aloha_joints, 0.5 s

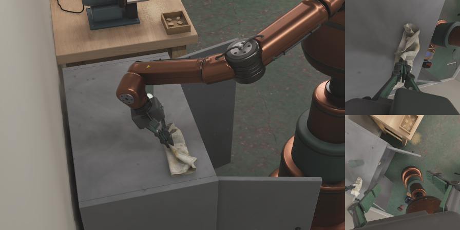R joints 102 25 -66 70 -80 102 -112, 502 94 1326, 0 0 -100, 0 -100 0, 138. L joints 30 70 -38 58 93 -95 -63, 392 672 940, -31 -27 -91, -69 -59 41, 0. Torso joints 574. Camera -310 1710 2177, 41 -62 -67, -85 -53 -3
[0.517, 1.223, -0.671, 1.004, 1.625, -1.661, -1.094, 0.00, 1.786, 0.430, -1.155, 1.219, -1.392, 1.777, -1.950, 1.00, 0.574]

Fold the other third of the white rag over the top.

[0.519, 1.220, -0.674, 0.998, 1.620, -1.660, -1.095, 0.00, 1.786, 0.429, -1.155, 1.218, -1.392, 1.777, -1.950, 1.00, 0.574]
